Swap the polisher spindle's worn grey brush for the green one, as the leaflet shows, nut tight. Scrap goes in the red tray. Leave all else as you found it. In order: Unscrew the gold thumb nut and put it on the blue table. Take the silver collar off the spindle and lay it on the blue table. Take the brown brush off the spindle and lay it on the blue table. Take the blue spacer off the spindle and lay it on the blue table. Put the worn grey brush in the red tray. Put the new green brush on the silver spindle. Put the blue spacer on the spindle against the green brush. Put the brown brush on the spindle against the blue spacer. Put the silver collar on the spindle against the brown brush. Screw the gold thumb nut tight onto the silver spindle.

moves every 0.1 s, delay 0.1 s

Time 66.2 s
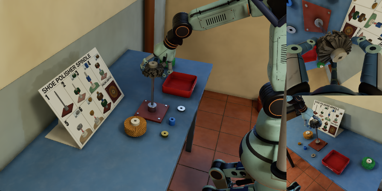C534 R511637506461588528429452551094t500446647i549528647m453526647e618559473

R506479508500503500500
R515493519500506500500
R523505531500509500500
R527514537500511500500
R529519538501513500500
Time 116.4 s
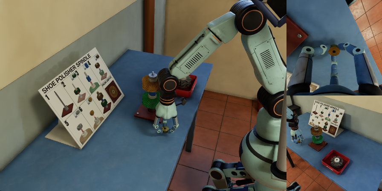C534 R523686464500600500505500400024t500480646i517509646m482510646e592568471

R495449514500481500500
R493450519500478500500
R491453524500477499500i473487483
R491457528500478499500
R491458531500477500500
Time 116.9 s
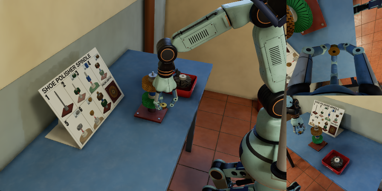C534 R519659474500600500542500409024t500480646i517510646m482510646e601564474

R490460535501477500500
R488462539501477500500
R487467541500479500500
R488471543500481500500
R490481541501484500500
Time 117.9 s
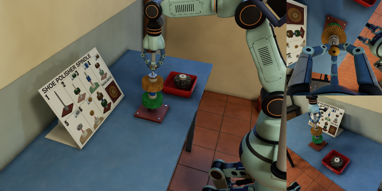C534 R510638507500600500584500446024t500480646i516510646m482510646e593568481

hold
hold
R499502500
R499504501
R499505501
R499505500
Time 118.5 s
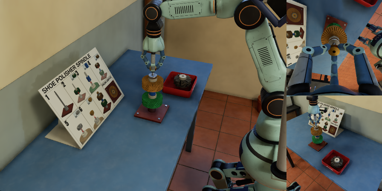C534 R510639507500600500584500446024t500480646i516510646m482510646e592569481

R499506499
R500506499
R500506500
hold
hold
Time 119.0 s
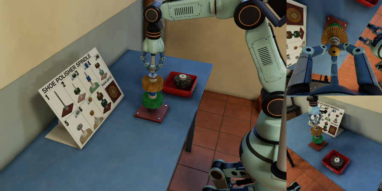C534 R510640507500600500584500446024t500480646i516510646m482510646e592569481

R500501500i473489485
R500497500
R501497500
R502498499
R501500499
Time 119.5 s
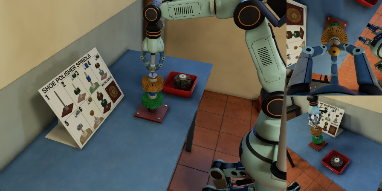C534 R510639507500600500584500446024t500480645i516510646m482510646e592569481

R500503499
R500506500
R500507500
hold
hold
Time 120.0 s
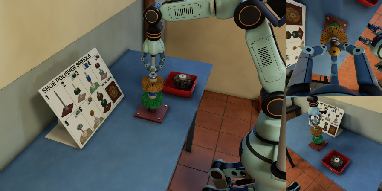C534 R510642507500600500584500446024t500480645i516510646m482510646e592569481

hold
R499503500
R499505500500504500500
R500504500500523500500
R500502499500543500500
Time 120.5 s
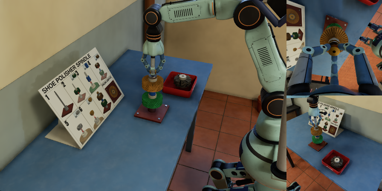C534 R510643507500600500576500435024t500480645i517510646m482511646e592569481

R499502499500552500500i472490484m528485481
R499502500500555500500
R499501500500556500500
R499501500500555500500
R499501500500556500500
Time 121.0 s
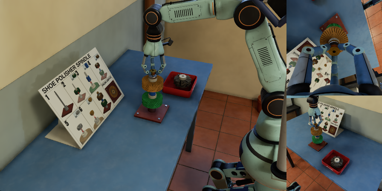C534 R510643506500600500486500401024t500481645i517510646m483511646e592569481

R499501500500556500500
R499501500500555500500
R499501501501555500500
R499502501501556500500
R499502501500556500500
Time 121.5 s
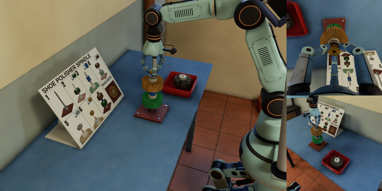C534 R510643506500600500408500461024t500480645i517510646m483511646e592569481

R499502501500555500500
R500502501500555500500
R500502502500555500500
R500502502500555500500
R500502502500555500500
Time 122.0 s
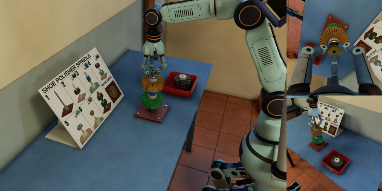C534 R510643506499600500419500559024t500480645i517510646m483511646e592569481

R501501502500555500500
R501501501500555500500
R501501501500556500500t499517491i471491483m527484481
R501501501500555500500
R501501501500556500500
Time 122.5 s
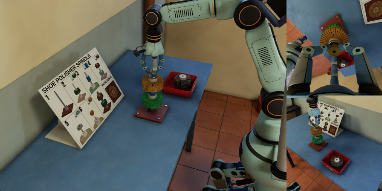C534 R510643507499600500509500600024t500480646i517510646m482511646e592569481

R502501501499555500500
R502501501499556500500
R501501500500556499500
R501501500500556499500
R501502500500555500500
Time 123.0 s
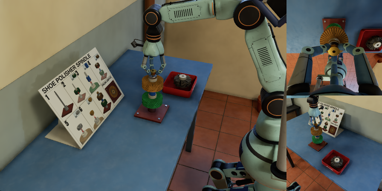C534 R510643507500600500590500543024t500480645i516510646m482510646e592569481

R501502500500550500500i472491484
R501502500500532500500
R500502500500512500500
hold
hold
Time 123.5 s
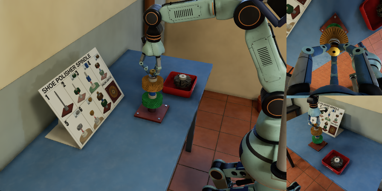C534 R510643507500600500600500496024t500480645i516511646m482510646e592569481

R500502499500499500500t500513494i480492489m523488487
R500501499500495500500t500504498i492497497m508496496
R500501499500476500500t500499500i501500500m499500500
R500502499500456500500t500497500i503502500m498502500
R500501499500448500500t500496500i504502500m497503500
R500501500500446500500t500493500i508504500m495504500
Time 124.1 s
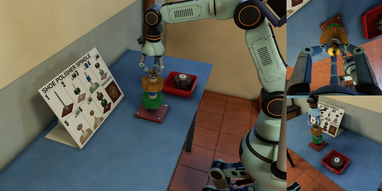C534 R510643507500600500592500539030t500477646i518512646m479511646e592569481

R501500500500446500500t500494501
R500500500500445500500t500497501i504502500
R500500500500445500500
R500500500500447500500
R500500500500448500500
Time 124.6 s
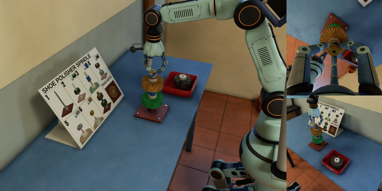C534 R510643507499600500514500599042t500471647i525515646m475514646e592569481

R500499500500447500500
R500499500500445500500
R500500500500446500500
R500500500500446499500
R500499500500446499500
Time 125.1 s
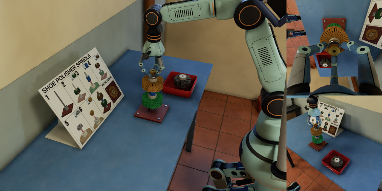C534 R510643507499600500423500564042t500471647i525515646m475515646e592569481

R500500500500447500500
R500500500500446500500
R500500501500447500500
R500500501500447500500
R500500500500446500500
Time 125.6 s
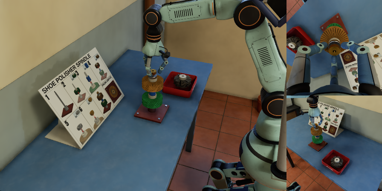C534 R510643507500600500405500469042t500471647i525515646m475515646e592569481

R500499500500445500500
R500499500500445500500
R500500500500446500500
R500500500500446500500
R500500500500446500500
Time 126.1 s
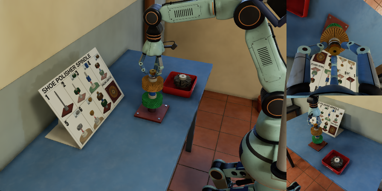C534 R510643507500600500477500403042t500471647i525515646m475515646e592569481

R500500500500446500500
R500500499500447500500
R500500500500446500500
R499500500500450500500t500505500i496497500m504498500
R500500500500468500500
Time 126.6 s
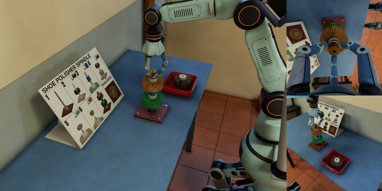C534 R510643507501600500570500429042t500471647i525515646m475515646e592569481

R500500499500488500500t500505500i496497500m504498500
R500500500500497501500t500505500i496497500m504498500
R500500500t500505500i496497500m504498500
R501500500500499500500t500505500i496498500m504498500
Rt500500499i499500500m504497500
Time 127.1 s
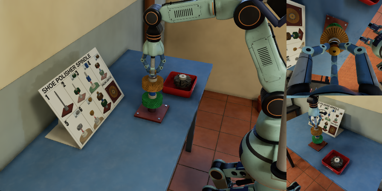C534 R510643507500600500583500445029t500478647i519511647m480512647e592569481

R500500500500498500500t500509496i490495495m509495495
R500500500500502500500t500517492i481489489m519489489
R500500500500522500500t500518492i480488489m519489489
R501500499500543500500t500516493i482490490m518490490
R501500499500552500500t500516492i480490489m519488489
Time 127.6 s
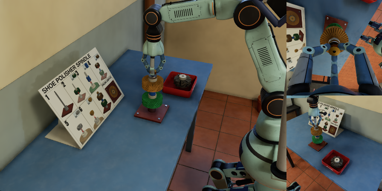C534 R510643507500600500570500428024t500480646i518509646m482511646e592569481

R500500500500554500500t500518491i478489487m521487487
R500499500500554500500t500520490i475487485m523485485
R500499500500555500500t500521489i474487484m524484484
R500499500500555500500
R500499500500555500500
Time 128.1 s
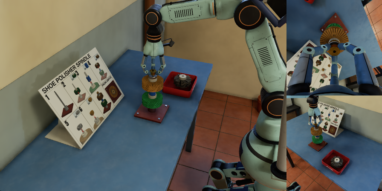C534 R510643507500600500475500403024t500481646i518509646m483511646e593569481

R500499500500555500500
R500500500500554500500
R499500500500555500500
R499499500500553500500
R499499501500554500500
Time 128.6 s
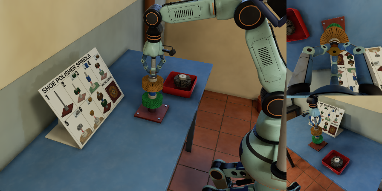C534 R510643506500600500404500471024t500481646i518509646m483511646e592569481

R500500501500554501500
R500499501500555501500
R500499501500555500500
R500500501500554500500
R500500501500554500500
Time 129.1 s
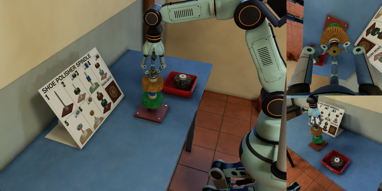C534 R510643506500600500426500567024t500481646i518509646m483511646e592569481

R500499501500555500500
R500499502500555500500i473489484m523483484
R500499502500554500500
R501499501500555500500
R501499501501555500500
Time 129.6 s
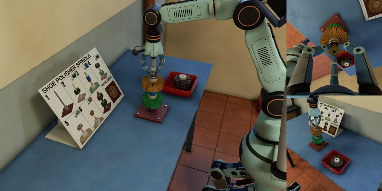C534 R510643506500600500519500598024t500481646i517509646m482510646e592569481

R501499501501554500500
R501499501500555500500
R501499501500555500500
R501499500500555500500
R501499500500551500500
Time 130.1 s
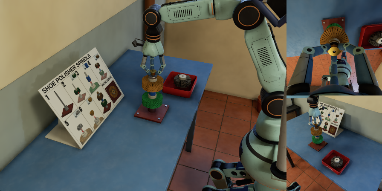C534 R510643507500600500594500534024t500481646i517510646m482510646e592569481

R501499500500531500500
R501499499500512500500
Rt500518491i478490487m522485486
Rt500515493i481492490m519487489
Rt500513494i484493492m516490491
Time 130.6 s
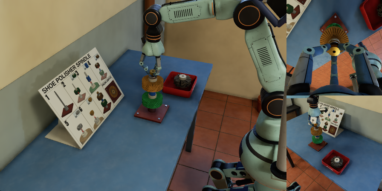C534 R510643507500600500600500496024t500480646i517510646m481510646e592569481

R501499499500499500500t500505499i494497498m506496498
R501500499500495500500t500499500i501500500m499500500
R500500499500476500500t500497500i502502500m497501500
R500500499500456500500t500496499i504503499m496503499
R500500499500448500500t500493499i507504500m494505500
R500500500500445500500i506503500m496503500
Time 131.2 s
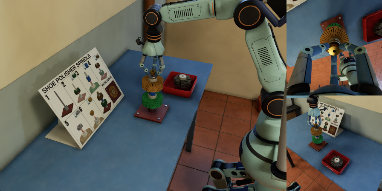C534 R510643506500600500587500549035t500474646i522513646m477513646e592569481

R500500501500446500500
R500500501500447500500
R500500500500446500500
R500501500500446500500
R500501500500446500500
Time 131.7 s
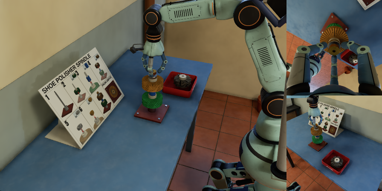C534 R510643507500600500505500600042t500471646i525515646m475514646e592569481

R500500500500446500500
R500500500500446500500
R500500500500447500500
R500500500500447500500
R500500500500446500500
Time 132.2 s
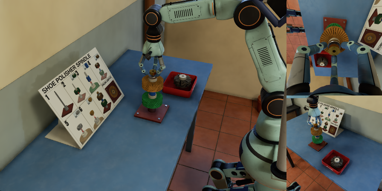C534 R510643507500600500417500556042t500471646i525515646m475514646e592569481

R500500500500446500500
R500500500500447500500
R500500500500446500500
R500500500500447500500
R501500500500446500500
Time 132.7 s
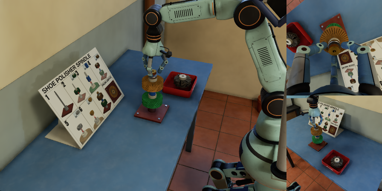C534 R510643507500600499409500459042t500471646i525515646m475514646e592569481

R501500500501446500500
R500500500501446500500
R500500499500447500500
R500500500500446500500
R500500500500446500500
